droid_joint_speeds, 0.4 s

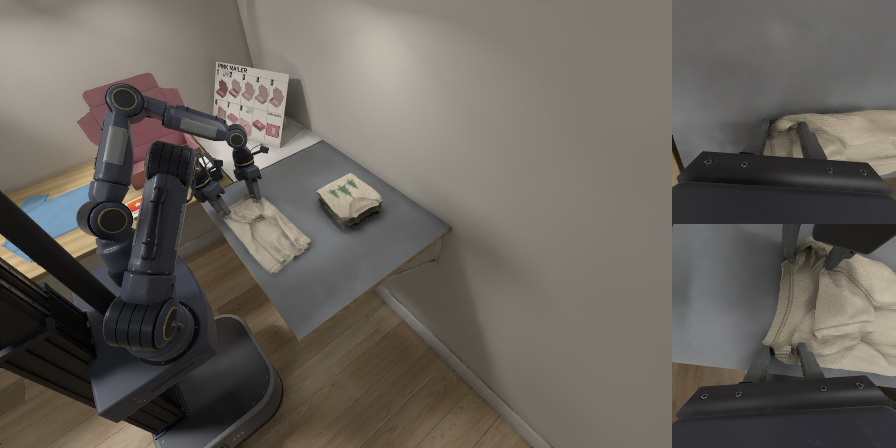R joints -48 67 18 75 -43 70 62, 365 198 819, 16 -18 -97, 34 -91 23, 40. L joints 21 41 29 92 -32 60 -157, 494 196 818, -7 -19 -98, 4 -98 19, 42. Torso joints 429. Base. Camera 225 -729 1582, 38 57 -73, 79 -61 -7

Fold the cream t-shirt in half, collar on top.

[0.02, -0.02, -0.01, 0.03, 0.00, 0.00, -0.02, 0.82, -0.04, 0.01, 0.00, 0.00, -0.01, 0.00, 0.04, 0.79, 0.000, 0.000, 0.000, 0.000]
